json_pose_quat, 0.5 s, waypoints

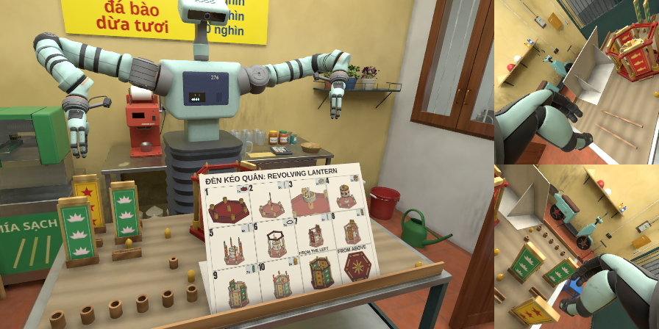R 364 -431 267, 5 0 -100, 100 -8 5, 33, tips 13 16 104, 18 62 105, 3 62 106. L 408 366 350, 0 0 -100, -87 50 0, 29, tips 12 -19 104, 17 -60 106, 3 -60 105. Base. Camera 1237 -321 510, -87 38 -33, 39 92 3
{"right": {"position": [0.364, -0.431, 0.267], "rotation": [0.019, 0.736, 0.677, 0.018], "gripper": 0.033, "thumb": [0.013, 0.016, 0.104], "index": [0.018, 0.062, 0.105], "middle": [0.003, 0.062, 0.106]}, "left": {"position": [0.408, 0.366, 0.350], "rotation": [0.001, -0.501, 0.866, -0.001], "gripper": 0.029, "thumb": [0.012, -0.019, 0.104], "index": [0.017, -0.060, 0.106], "middle": [0.003, -0.060, 0.105]}, "base": [0.000, 0.000, 0.000]}

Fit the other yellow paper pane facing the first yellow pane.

{"right": {"position": [0.360, -0.440, 0.225], "rotation": [0.019, 0.736, 0.676, 0.016], "thumb": [0.013, 0.018, 0.104], "middle": [0.003, 0.061, 0.105]}, "left": {"position": [0.410, 0.366, 0.350], "thumb": [0.012, -0.018, 0.104]}}
